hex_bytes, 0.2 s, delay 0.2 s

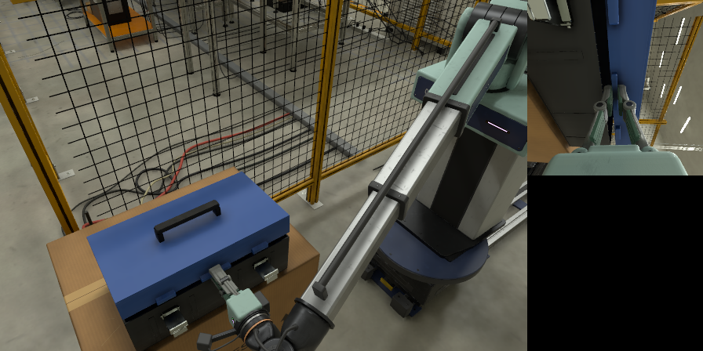R -97 698 492, -56 6 83, -3 -100 5, 8. Camera 1394, 0 65 76, 100 0 0

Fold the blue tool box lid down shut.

8017D97FE7CF8007FFFFF
